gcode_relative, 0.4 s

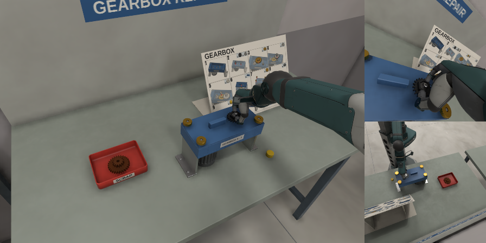R 477 -446 161, 13 7 -99, 50 -87 0, 16, tips 17 25 107, 18 67 108, 6 44 64. Base. Camera 369 170 699, 32 -65 -69, -88 -47 3

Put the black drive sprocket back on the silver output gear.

G91 G1 X-0.1 Y0.0 Z-4.4 A0.0 B0.0 C0.0 S0.2
